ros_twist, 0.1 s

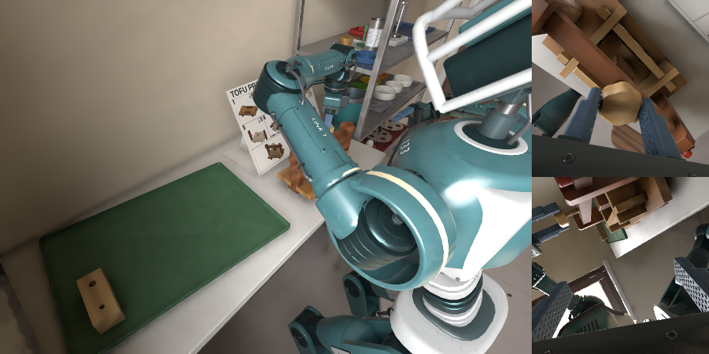R 307 -316 976, 15 94 -32, -20 -29 -94, 110. L 427 -101 1014, 0 0 -100, 60 -80 0, 41. Base. Camera -54 525 1448, 59 -48 -64, -61 -79 3

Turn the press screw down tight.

right_twist: {linear: {x: 0.000, y: 0.000, z: 0.000}, angular: {x: 0.00, y: 0.00, z: 0.00}}
right_gripper: {position: 0.110}
left_twist: {linear: {x: 0.002, y: 0.002, z: -0.007}, angular: {x: 0.00, y: 0.01, z: -2.01}}
left_gripper: {position: 0.036}
cmd_vel: {linear: {x: 0.000, y: 0.000}, angular: {z: 0.00}}
